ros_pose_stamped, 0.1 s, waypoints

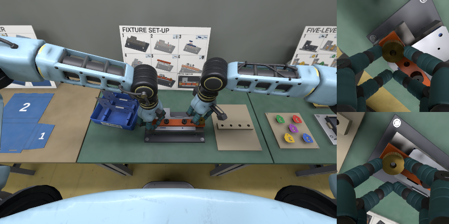R 395 -121 106, 0 0 -100, -56 83 0, 23, tips 18 -19 131, 19 20 131, -19 6 127, -19 -6 127. L 369 60 106, 0 0 -100, 79 -61 0, 23, tips 19 20 131, 19 -20 131, -19 -8 127, -19 8 126. Base. Head 0 58. Camera 123 0 581, 52 0 -85, 0 -100 0
right_pose: {position: {x: 0.3948, y: -0.1210, z: 0.1060}, orientation: {x: 0.294, y: -0.956, z: -0.001, w: 0.002}}
right_gripper: {position: 0.0234}
right_thumb: {thumb_x: 0.0184, thumb_y: -0.0192, thumb_z: 0.1306}
right_index: {index_x: 0.0186, index_y: 0.0204, index_z: 0.1311}
right_middle: {middle_x: -0.0186, middle_y: 0.0061, middle_z: 0.1268}
right_ring: {ring_x: -0.0186, ring_y: -0.0065, ring_z: 0.1267}
left_pose: {position: {x: 0.3686, y: 0.0604, z: 0.1059}, orientation: {x: -0.897, y: -0.441, z: -0.001, w: 0.001}}
left_gripper: {position: 0.0234}
left_thumb: {thumb_x: 0.0189, thumb_y: 0.0197, thumb_z: 0.1306}
left_index: {index_x: 0.0186, index_y: -0.0198, index_z: 0.1306}
left_middle: {middle_x: -0.0186, middle_y: -0.0076, middle_z: 0.1271}
left_ring: {ring_x: -0.0186, ring_y: 0.0077, ring_z: 0.1264}
base: {forward: 0.0000, left: 0.0000, turn_left: 0.000}
head: {pan: 0.001, tilt: 1.015}

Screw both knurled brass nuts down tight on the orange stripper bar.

right_pose: {position: {x: 0.3977, y: -0.1319, z: 0.1060}, orientation: {x: -0.016, y: -1.000, z: 0.001, w: 0.002}}
right_gripper: {position: 0.0089}
right_thumb: {thumb_x: 0.0184, thumb_y: -0.0117, thumb_z: 0.1286}
right_index: {index_x: 0.0186, index_y: 0.0069, index_z: 0.1271}
right_middle: {middle_x: -0.0186, middle_y: 0.0082, middle_z: 0.1278}
right_ring: {ring_x: -0.0186, ring_y: -0.0090, ring_z: 0.1277}
left_pose: {position: {x: 0.3621, y: 0.0697, z: 0.1059}, orientation: {x: -0.990, y: -0.142, z: 0.000, w: 0.001}}
left_gripper: {position: 0.0079}
left_thumb: {thumb_x: 0.0188, thumb_y: 0.0107, thumb_z: 0.1276}
left_index: {index_x: 0.0186, index_y: -0.0068, index_z: 0.1267}
left_middle: {middle_x: -0.0186, middle_y: -0.0072, middle_z: 0.1269}
left_ring: {ring_x: -0.0186, ring_y: 0.0087, ring_z: 0.1265}
base: {forward: -0.0001, left: -0.0001, turn_left: 0.000}
head: {pan: 0.004, tilt: 1.014}
